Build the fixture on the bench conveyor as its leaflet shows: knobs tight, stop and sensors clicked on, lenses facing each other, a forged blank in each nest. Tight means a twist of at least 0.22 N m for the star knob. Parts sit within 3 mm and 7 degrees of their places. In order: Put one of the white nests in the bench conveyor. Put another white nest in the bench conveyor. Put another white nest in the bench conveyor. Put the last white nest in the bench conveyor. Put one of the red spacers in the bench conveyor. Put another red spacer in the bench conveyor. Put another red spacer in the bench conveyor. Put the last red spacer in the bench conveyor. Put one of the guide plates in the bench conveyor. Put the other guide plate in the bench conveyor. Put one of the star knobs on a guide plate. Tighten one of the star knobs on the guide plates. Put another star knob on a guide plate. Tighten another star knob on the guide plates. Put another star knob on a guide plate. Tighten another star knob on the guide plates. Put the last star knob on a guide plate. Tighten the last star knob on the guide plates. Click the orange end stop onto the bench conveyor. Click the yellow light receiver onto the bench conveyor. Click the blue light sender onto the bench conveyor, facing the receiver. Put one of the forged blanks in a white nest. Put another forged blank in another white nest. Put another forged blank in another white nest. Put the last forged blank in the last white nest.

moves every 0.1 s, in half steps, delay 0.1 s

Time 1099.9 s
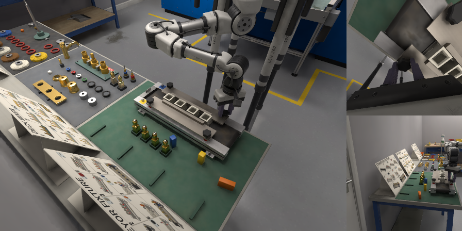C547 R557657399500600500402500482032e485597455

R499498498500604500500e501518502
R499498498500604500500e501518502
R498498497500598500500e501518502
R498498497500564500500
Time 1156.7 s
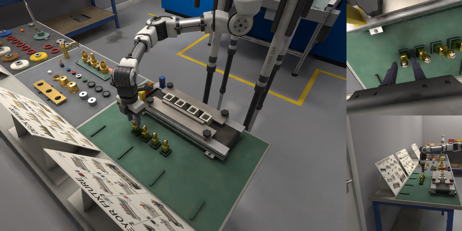C547 R462662392500600500578500438037e484601479

R501532502
R500526500
R500518500
R500510500
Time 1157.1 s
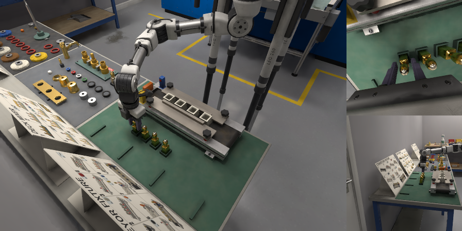C547 R462669392500600500578500438037e484604479

hold
hold
hold
R500500500500500500463
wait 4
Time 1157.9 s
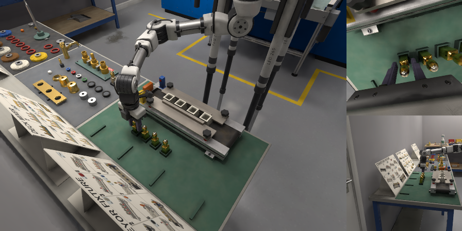C547 R462670392500600500578500438037e484605479

hold
hold
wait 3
R500492500
R500482500
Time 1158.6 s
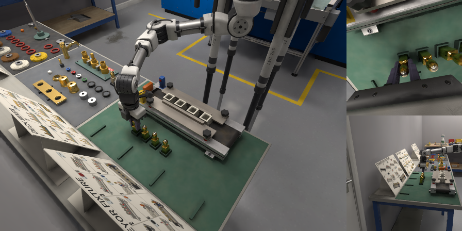C547 R462670392500600500578500438021e484605479

R499468498e498478501
R502456499e497472500
R504438499e497468502
R508428504e496466505
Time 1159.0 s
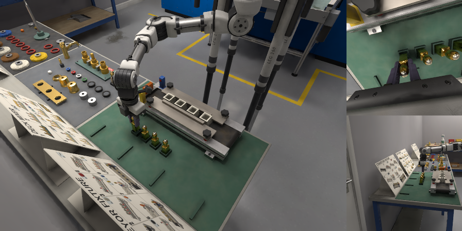C547 R462662392500600500578500438021e484601479

R518424514e499466518
R531430527e500466530
R540438540e503470543
R549446548e507478555
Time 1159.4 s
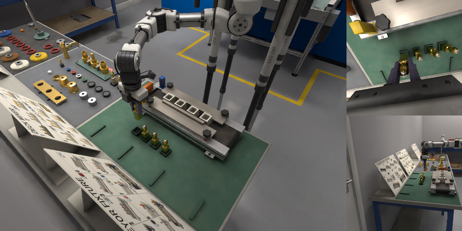C547 R467647396500600500578500438021e484594483

R555460556e509484561
R562474561e513490563
R564490564e517502562
R563492563e518502564
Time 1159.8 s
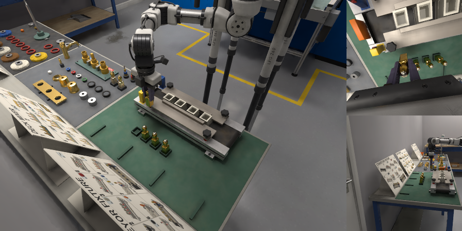C547 R479640408499600500578500438021e486591496

R566498563e521504564
R564500562e523508560
R554504552e522504551
R544514542
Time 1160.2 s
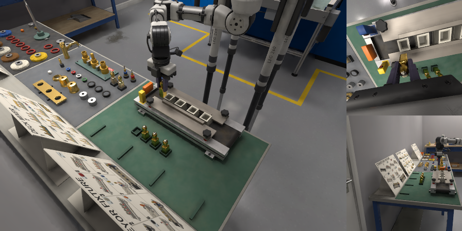C547 R492639421500600500578500438021e490591509

R525518523
R509516506
R503510500
hold
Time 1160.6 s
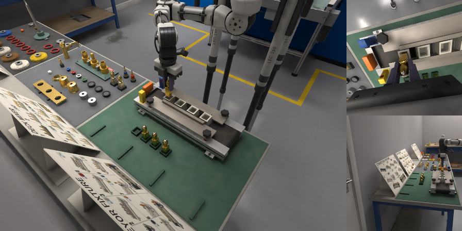C547 R497643425500600500578500438021e493593514

R500498500
hold
hold
R500502500
R500504500
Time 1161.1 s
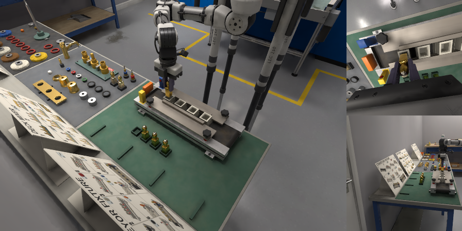C547 R497643425500600500578500438021e493594514

R500506500
R502508499
R502510499
R502510499
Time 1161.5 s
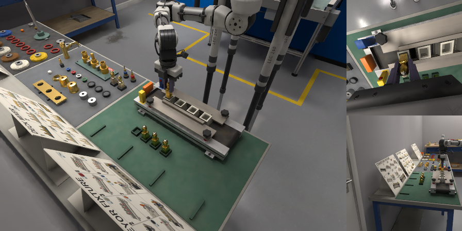C547 R497645425500600500578500438021e493595514

R501510502
R501510502
R500512500
R500512500
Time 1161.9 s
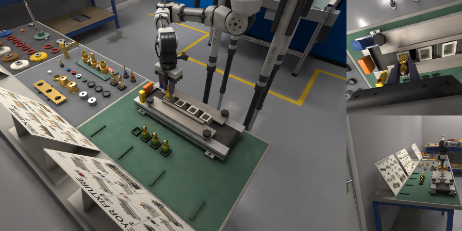C547 R497648425500600500578500438021e493596515

R500514500
R500514500
R500514500
R499514498
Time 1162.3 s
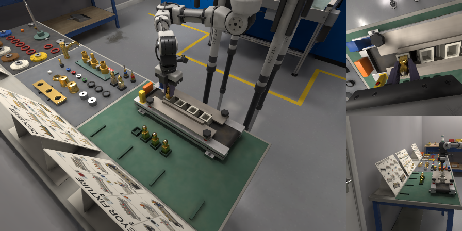C547 R497651425500600500578500438021e493598515

R499510498
R500506500
hold
hold
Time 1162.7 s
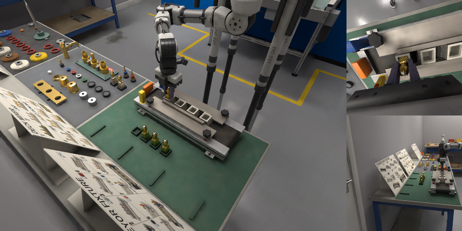C547 R497653424500600500578500438021e493599514

R500504500500500500515
hold
hold
hold
hold
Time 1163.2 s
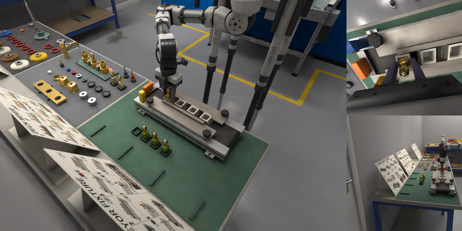C547 R497653424500600500578500438036e494599515

hold
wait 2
R500490500
R499480498
R494472492e493478490
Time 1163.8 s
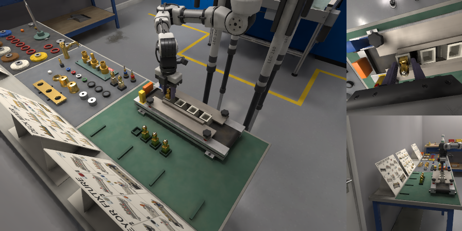C547 R497652424500600500578500438036e494599515

R487468483
R477468470
R470474460
R465486444
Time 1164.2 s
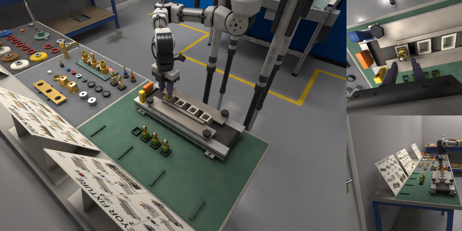C547 R493645420500600500578500438036e491595511

R463496428
R461504419e476494423
R458506419e481494422
R458512422e485498424
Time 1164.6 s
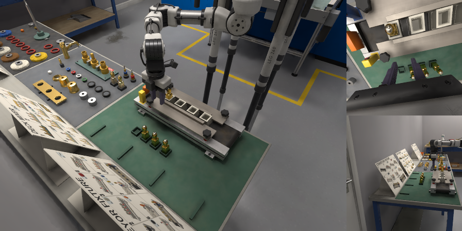C547 R485645404500600500578500438036e486593496

R459520423e489506423
R457528424e493510428
R459534433e496510432
R469542453
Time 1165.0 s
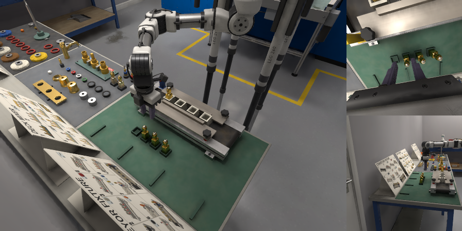C547 R476649388500600500578500438036e483594480

R481548475
R491548492
R498540497
R500534500
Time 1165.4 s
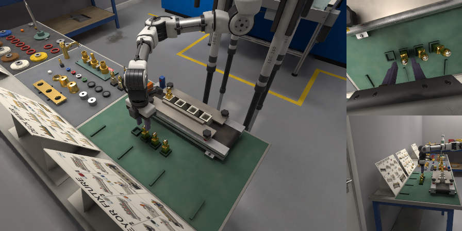C547 R473659383500600500578500438036e484599473

R503534500
R501534502
R500534500
R500528500
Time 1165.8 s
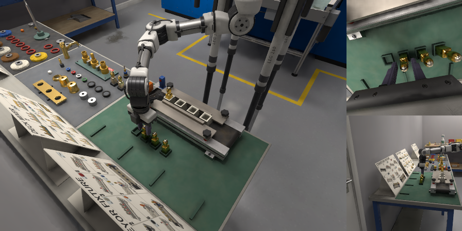C547 R473667383500600500578500438036e484604473

R500520500e500504500
hold
R500502500
hold
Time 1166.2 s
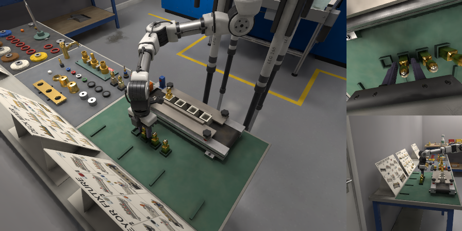C547 R473670383500600500578500438036e484604473

hold
hold
R500500500500500500464
hold
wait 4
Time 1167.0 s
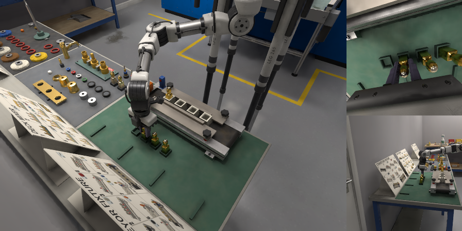C547 R473670383500600500578500438022e484604473

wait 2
R500490500
R500480500
R498468501
R501460502
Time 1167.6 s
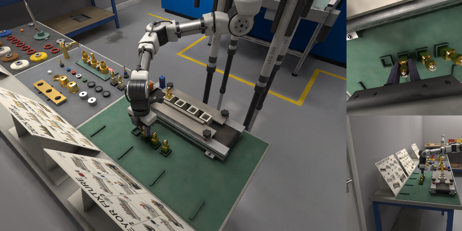C547 R473668383500600500578500438021e484603473

R502440503
R508424507e496462508
R519422515e497460515
R530428523e497464522
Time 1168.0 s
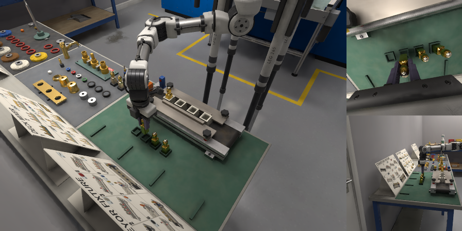C547 R474656384500600500578500438021e484598474

R541440534e499472531
R552448541e502476542
R560462550e504484548
R567478555e505494549
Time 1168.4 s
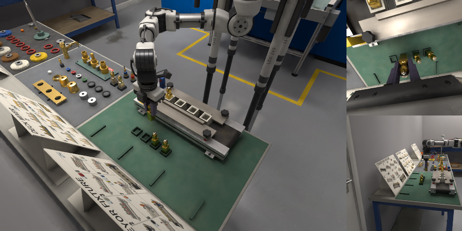C547 R482643391499600500578500438021e483592481

R569492558e508502550
R569496561e509502551
R569496561e512502552
R566500560e512510549
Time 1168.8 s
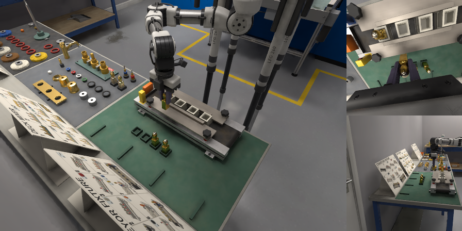C547 R496640403499600499578500438021e485591492

R558502549e510502540
R546514540e509506531
R527514522
R510514507
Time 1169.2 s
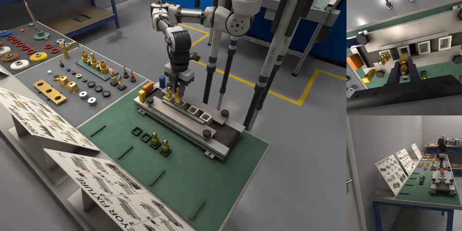C547 R509641414499600500578500438021e487592501

hold
R499502498
hold
hold
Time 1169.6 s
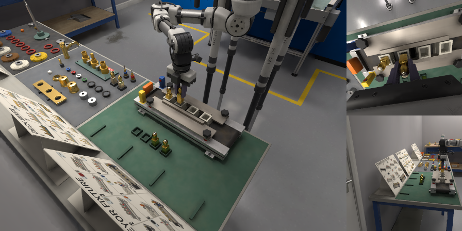C547 R510643414500600500578500438021e487593501

R500502500
R500504500
R501506502
R501508502
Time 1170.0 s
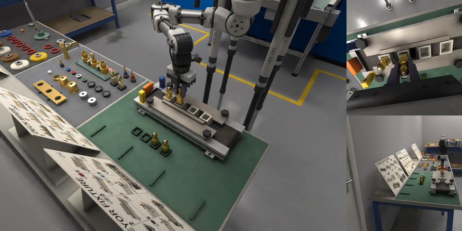C547 R510644414500600500578500438021e487594501

R501510502
R498510501
R500510500
R500510500
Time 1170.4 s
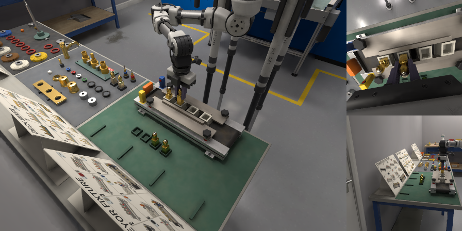C547 R510646415500600500578500438021e488595502

R500510500
R500512500
R500514500
R500514500
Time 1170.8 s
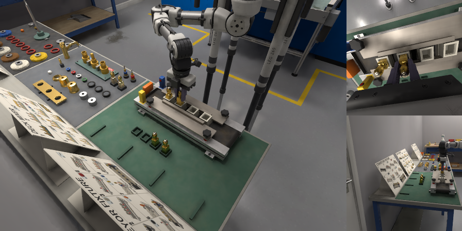C547 R510649415500600500578500438021e488597502

R500514500
R501514502
R501510502
R500506500
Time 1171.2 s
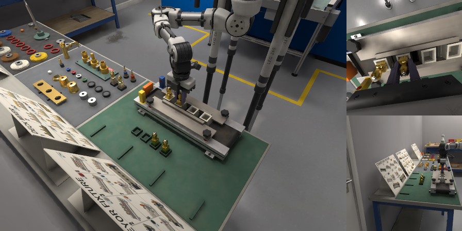C547 R510652415500600500578500438021e488598502

R500502500
hold
hold
R500504500500500500515
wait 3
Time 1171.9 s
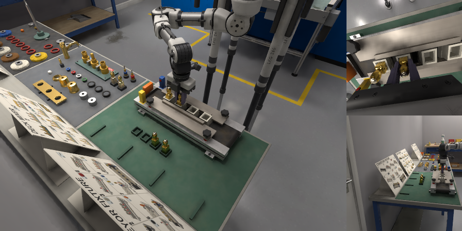C547 R510653415500600500578500438021e488599502

hold
hold
R500498500
hold
hold
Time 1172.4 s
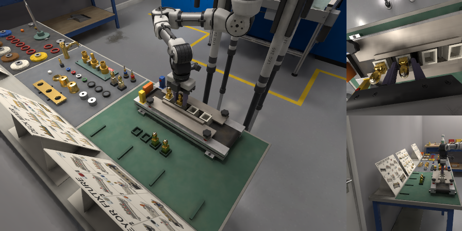C547 R510653415500600500578500438036e488599502

hold
R500492500
R500482500
R494472492
R485466481
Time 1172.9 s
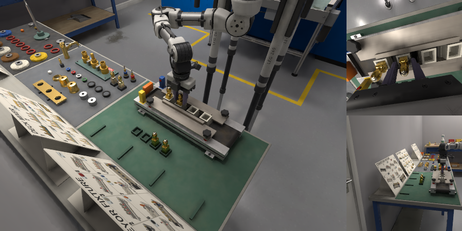C547 R510651415500600500578500438036e488598502

R477466467
R469472456e488478461
R462486443e487482450
R457498434
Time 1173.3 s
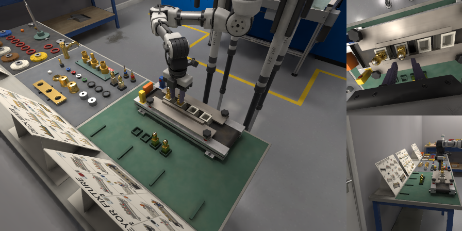C547 R505645408500600500578500438036e486594496

R457506427
R455506424
R455512424e494498429
R455518424e498502431
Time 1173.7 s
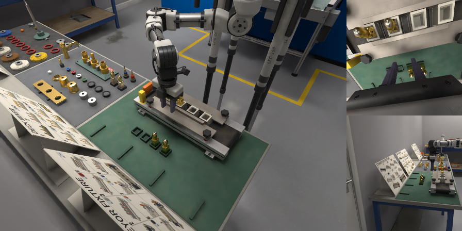C547 R496645393500600500578500438036e484594482

R454526427e500506434
R455532434
R465542451
R480546470
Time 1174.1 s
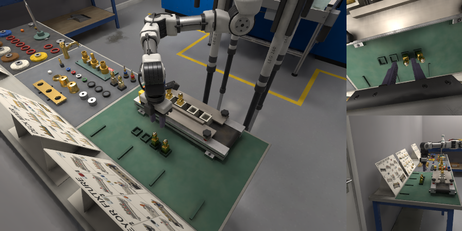C547 R486650378500600500578500438036e483595468

R492546489
R500540497
R501536502
R500534503
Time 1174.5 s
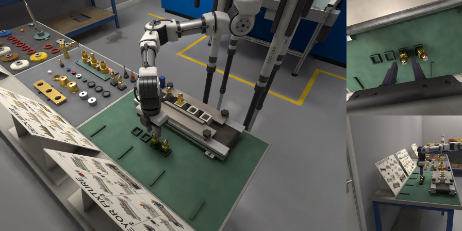C547 R484659374500600500578500438036e484600464

R497534502e501510502
R497534500
R500528500
R501520502
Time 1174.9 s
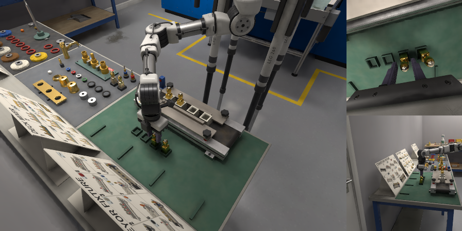C547 R483667374500600500578500438036e485603464

R501510502
hold
hold
R500500500500500500464
hold
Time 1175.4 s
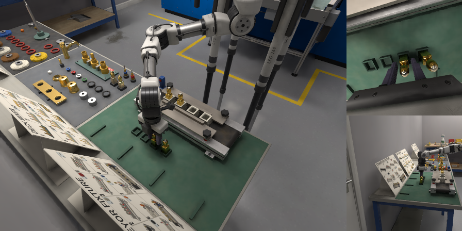C547 R484669375500600500578500438036e485604465

hold
hold
hold
hold
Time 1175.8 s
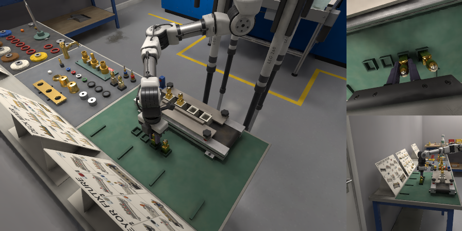C547 R484669375500600500578500438021e485604465

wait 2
R500492500
R500482500
R500468500
R500458500
